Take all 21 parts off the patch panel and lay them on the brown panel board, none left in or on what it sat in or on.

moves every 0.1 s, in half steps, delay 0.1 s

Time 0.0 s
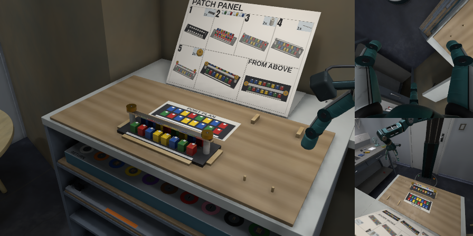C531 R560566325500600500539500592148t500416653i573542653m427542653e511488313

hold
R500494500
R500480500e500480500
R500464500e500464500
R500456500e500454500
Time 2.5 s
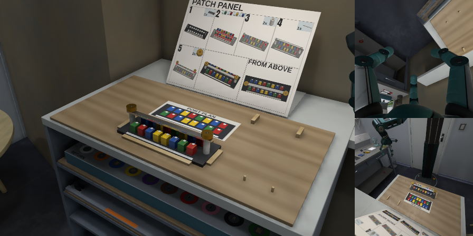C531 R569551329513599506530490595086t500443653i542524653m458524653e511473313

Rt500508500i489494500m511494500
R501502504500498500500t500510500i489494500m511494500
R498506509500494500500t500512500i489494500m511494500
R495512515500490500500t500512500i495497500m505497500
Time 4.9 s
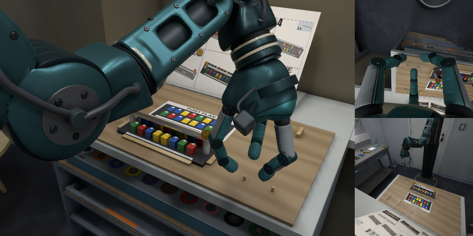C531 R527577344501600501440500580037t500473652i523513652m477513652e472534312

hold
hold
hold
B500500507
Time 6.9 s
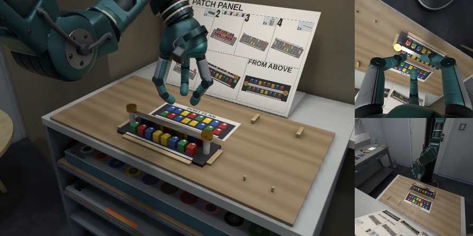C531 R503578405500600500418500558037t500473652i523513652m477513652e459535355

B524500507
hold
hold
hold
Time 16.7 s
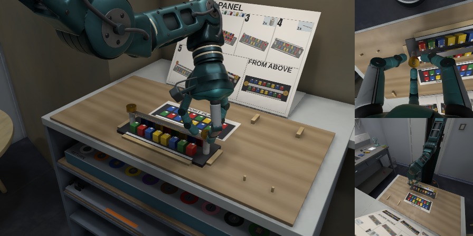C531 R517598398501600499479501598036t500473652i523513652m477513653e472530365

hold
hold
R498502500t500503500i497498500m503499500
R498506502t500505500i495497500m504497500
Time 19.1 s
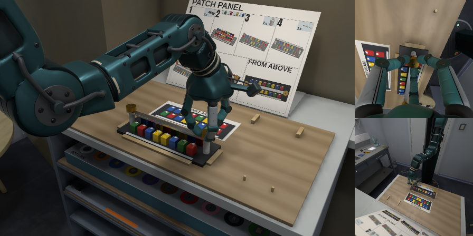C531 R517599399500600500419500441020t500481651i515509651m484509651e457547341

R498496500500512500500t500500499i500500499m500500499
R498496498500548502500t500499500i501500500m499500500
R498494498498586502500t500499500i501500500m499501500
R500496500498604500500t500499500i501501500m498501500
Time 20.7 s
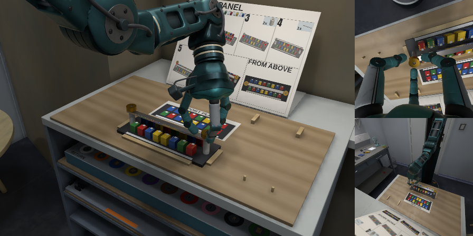C531 R517598398500600499482501598037t500473652i524514652m477513653e473529366

R500508502502500500500
Rt500504500i496498500m505497500
Rt500504501i496498500m504498500
Rt500504501i496498500
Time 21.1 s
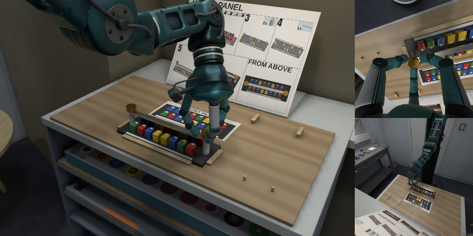C531 R517599399500600500482500598028t500477652i520511652m482511653e473529366

R498500500500492500500t500502499i496498498m505497498
R498500500500456500500t500508496i489494495m513493494
R498500500500416500500i490494495m512493494
R498500500500394500500t500508496i490494495m512493494
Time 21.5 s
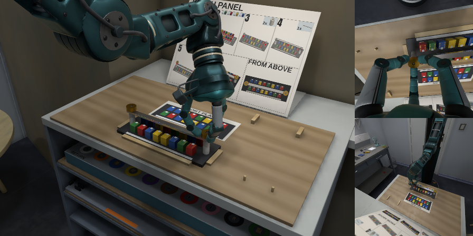C531 R517599399500600500461500592022t500480652i516509651m484509652e471531364

R498498500500390500500t500511495i486492493m516491491
R498498500500390500500t500513494i484491491m518489489
R498500500500390500500t500514493i483490490m520488488
R500500500502390500500
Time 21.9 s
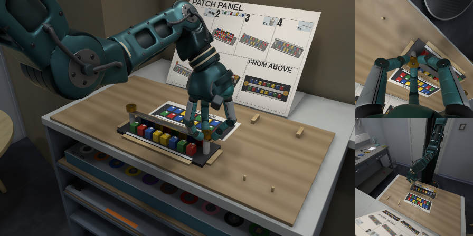C531 R517599399499600499407499536020t500481652i515509651m484509652e462541354

R498498500502392500500m519488488
R498498500502392500500t500514493i483490489m520488487
R498498500502398500500t500515493i482489489m521487487
R498498500504436497500m521487487
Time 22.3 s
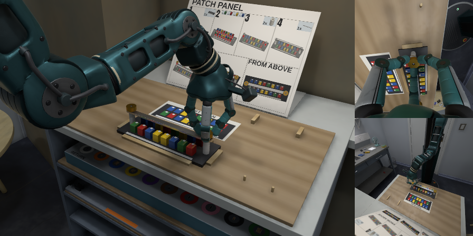C531 R517599398499600498410498457020t500481651i515509651m484509652e457546344

R498498500504476499500i481489488m521487486
Rt500513494i484490491m519488489
R498498502t500511495i487492493m516490491
R498498502500502500500t500509496i489493494m513492493
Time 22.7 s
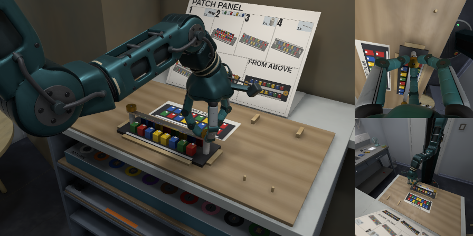C531 R517599398500600500420500441020t500481651i515509651m484509652e457547341

R498496500500504500500t500503499i496498498m505497498
R498496500500512500500t500499500i500500499m499500500
R498496500500548500500t500499500i501500500
R498494500500586500500t500498500i501500500m499501500
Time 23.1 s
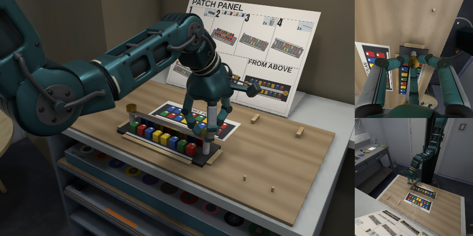C531 R517599398500600500415500448024t500479652i517510651m483510653e457547341

R498494502500602500500i501501500m498501500
R500498502498606500500t500495500i504502500m494503500
R502500500498608500500t500495500i505503501
R502500500500606498500t500495500i505503501
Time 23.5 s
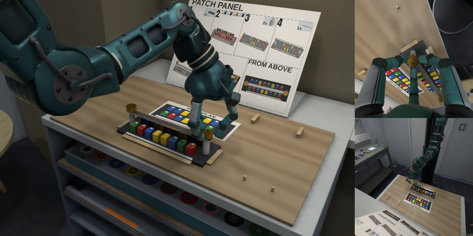C531 R516598399499600500402499520031t500475652i519511652m480512652e459544349

R500498502500606498500t500499500m498501500
R500498502498606500500
R500500502498606500500
R500500500500598500500
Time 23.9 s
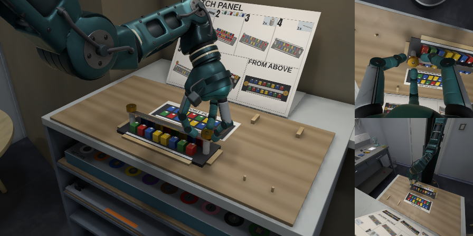C531 R517598399500600500446500584037t500473652i523513652m477513652e466536360

R502498498500562500500
hold
hold
R498498500500500500500
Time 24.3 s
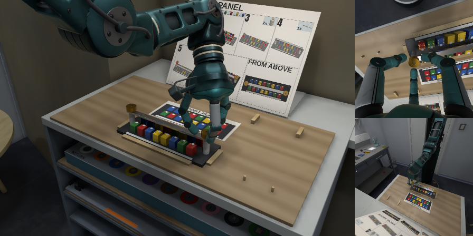C531 R517598398500600500481501598037t500473652i523513652m477513652e472530365

R500500502
hold
hold
R500504500t500502500i498499500m502499500
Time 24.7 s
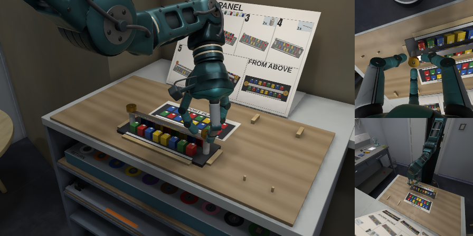C531 R517598399500600499481501598037t500473652i523513652m477513652e472530365

R500508500t500504500i496498500m504498500
hold
Rt500504500i496498500m504498500
Rt500504500i496498500m504498500
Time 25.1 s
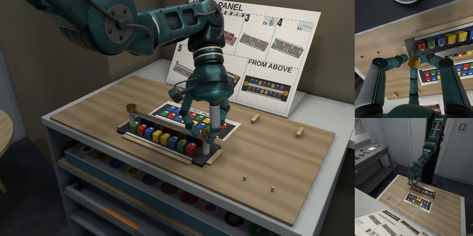C531 R517599399500600499481501598030t500477652i520511652m480512652e473529366

R500500500500492502500t500504500
R500500500500456502500t500507497i490494495m510494495
R500500500500416500500t500513494i482490490m518490490
R498500498500396498500m516491491
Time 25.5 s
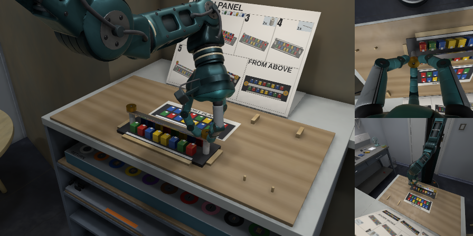C531 R517599399499600500459500591022t500481652i517510652m484509652e471531364

R500498498500392498500t500513494i483490490m516491491
R500498498500392500500t500514493i482489489m517490490
R500500498500394500500t500516492i480488488m519489489
R500500498502392500500t500515492i481488488
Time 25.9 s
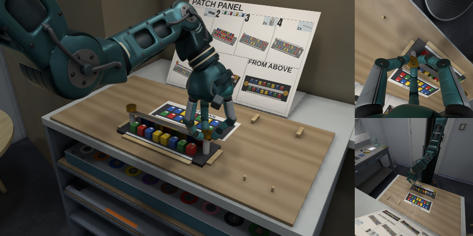C531 R517599399499600499406500535020t500481651i516509651m485509651e462541354

R500498498502392500500m518489489
R502498498502392500500
R502498500502400500500
R502498500502438500500
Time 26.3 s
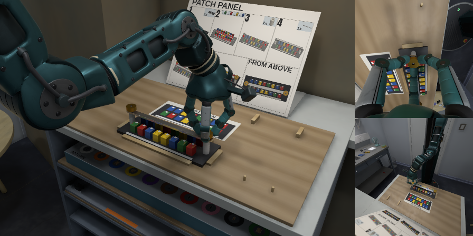C531 R517599399500600499410500457020t500481651i515509651m485509651e457547344

R502498500502478500500t500516492i480487487m519488488
hold
hold
R500496500500502502500t500513494i485490491m515491492
R500496500500512502500t500504498i495497497m505497497
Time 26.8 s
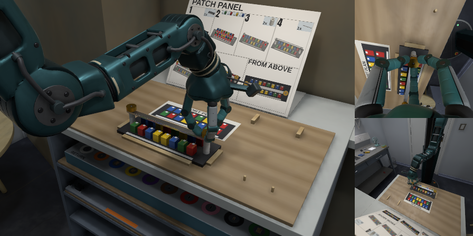C531 R517599399501600500419500441020t500481651i515509651m485509651e456547341

R500494500500548500500t500499500i501500500m499500500
R500494500500586500500t500499500
R500494500500604500500t500498500i501501500m499501500
R500496500498608500500t500498500i502501500
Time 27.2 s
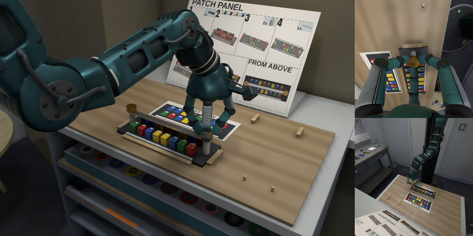C531 R517598398500600500404500472024t500479652i517510652m483510652e457546344

R500500502498608500500t500495500i505503500m495503500
R500500502500606498500t500495500i505503500
R500500500500606498500t500497500m495503500
R500500500498608500500i503502500
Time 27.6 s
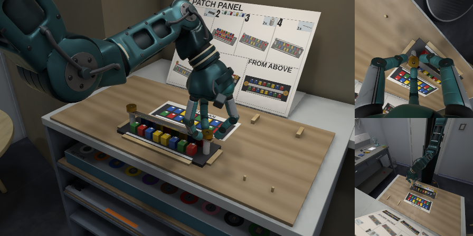C531 R517598399500600500413500549033t500474652i521512652m479512652e462541354

R500500502498608502500t500500501i502501501
R500498500500600500500
R500498498500562500500
R500498498498522500500
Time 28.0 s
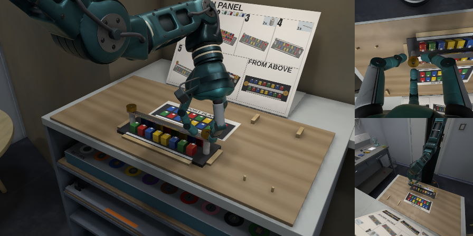C531 R517598399500600500473500596038t500473653i524514653m477514652e471531364

R500500500
hold
hold
hold
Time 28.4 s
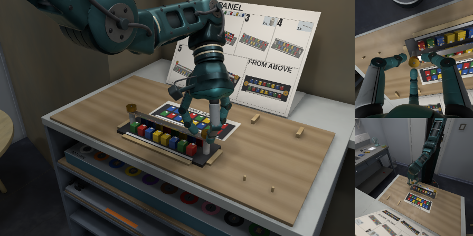C531 R517598398500600499483501598038t500473653i524514653m477514652e473529366

hold
R500504500t500506500i495497500m503498501
R500506500
R500504500t500506500i495497500m504498501
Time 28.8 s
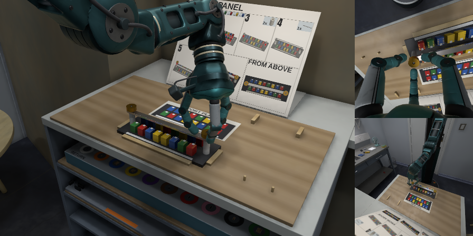C531 R517598399500600499482501598036t500475653i523513653m477513652e473529366

Rt500504500i496497500m505497500
Rt500504499i495497498m505497498
R500500500502494500500t500509496i489494494m511494494
R500502500502456502500t500501500i499499500m502499500
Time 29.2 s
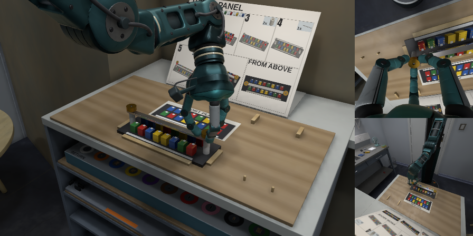C531 R517599398500600499482501598024t500480653i517510653m482510653e473529366

R498500500500414502500t500501500
R498500500500394500500t500503499i497498499m503499499
R498500498500392498500t500508497i491495496m508495496
R500500500500392498500t500508496
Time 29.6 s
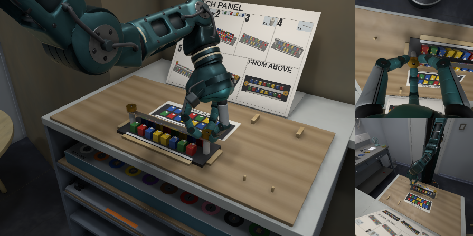C531 R517599399499600500435499576023t500480653i517510653m482510653e466536360

R500500500500390500500t500506497i494497497m506497497
R500500500502392500500t500504498i496498498m504498498
R500500500502392500500i497498498m503498498
R500500500502392500500t500506498i494497497m505497497
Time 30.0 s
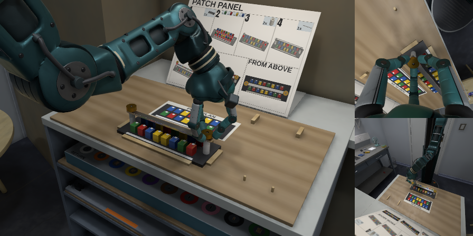C531 R517599398499600499400499506022t500481652i516509652m483510652e459544349

R500500500502398500500t500508497i492495496m507496496
R500498500502436498500t500509496i490494495m509495496
Rt500509496
R500498500500496500500
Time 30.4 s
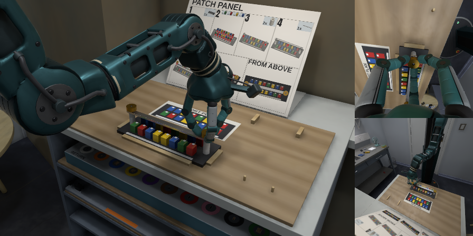C531 R517599398500600499418500443021t500481652i516509652m483510652e457547341

Ri491494495
hold
hold
Rt500508497i492495496m508495496
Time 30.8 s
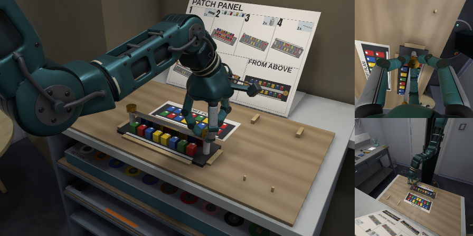C531 R517599398500600499419500441021t500481652i516509652m484510652e457547341

hold
R498498500
Rm508495496
Rt500507497i493495497m507495497
Ri493495497m507496497
Ri494495497m506496497
R498496500500502500500t500503498i497498498m503498498
R498496500500504500500t500501500i500500499m500500499
R498494500500528500500t500499500i501500500m499500500
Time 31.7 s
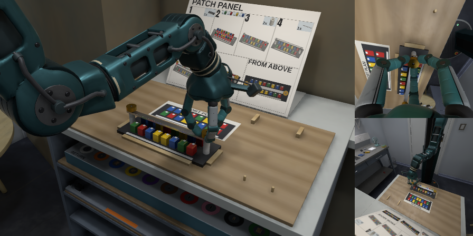C531 R517599398500600499419500442022t500480653i516509652m483510652e457547341

R498494498500568500500t500499500i501501500m499501500
R500496498500596500500t500498499i502501500m498501500
R500498500500606500500t500498499i503502500m497502500
R500498502500608500500t500494499i505503500m495503500
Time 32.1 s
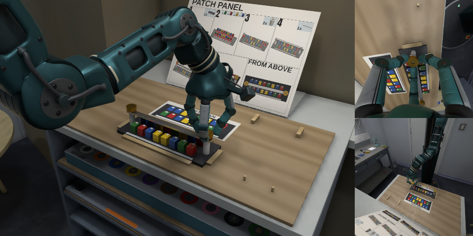C531 R517598398500600500402500481026t500477653i518510652m482511652e457546345

R500498502498608500500t500495500i505503500
R500500502498608500500t500497500
R500500500498608500500
R500500500500606500500
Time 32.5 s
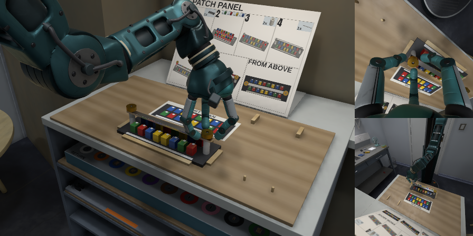C531 R517598398500600500418500558037t500472652i523513652m477513652e463540356

R502498500500606500500
R502498500498584500500
R502498500498542500500
hold
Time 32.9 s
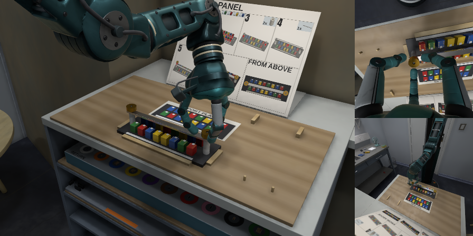C531 R517597398500600500478500598038t500472652i524514652m477513652e472530365

hold
hold
hold
hold
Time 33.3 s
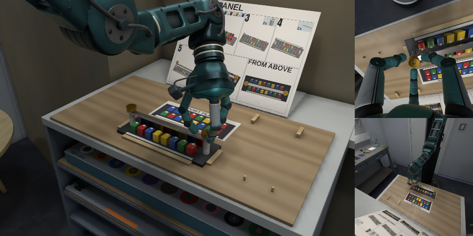C531 R517597398500600499483501599038t500472652i524514652m477513652e473529366

R500502502
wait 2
R500500500
hold
Rt500503500i498499500m502499500
